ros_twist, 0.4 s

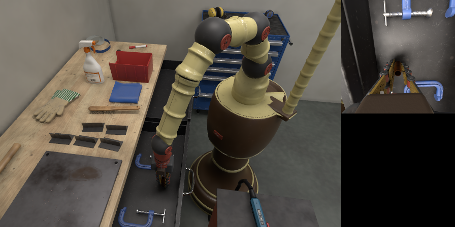R 585 29 -8, 0 0 -100, 71 -70 0, 20. Camera 866 456 928, -43 -57 -70, -80 60 0

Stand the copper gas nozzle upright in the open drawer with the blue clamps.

twist: {linear: {x: -0.001, y: -0.001, z: -0.002}, angular: {x: 0.00, y: 0.00, z: 0.00}}
gripper: {position: 0.043}
